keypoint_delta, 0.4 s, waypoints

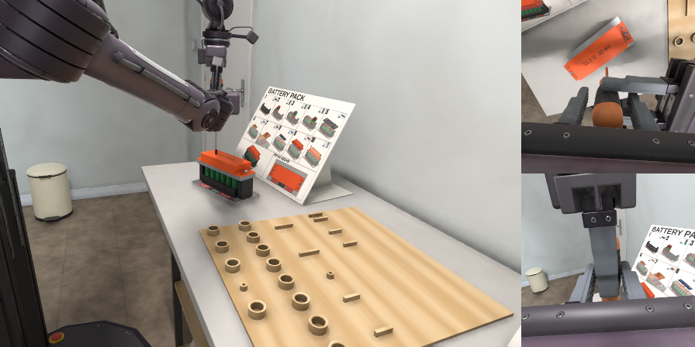R -107 119 894, -8 0 100, 100 0 8, 33. L -106 117 896, 0 100 0, 8 0 -100, 52. Base. Camera 389, 2 34 94, 100 -5 0

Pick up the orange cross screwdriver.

R500500500533500503468500497 L500500500497501540504500460 B500500500
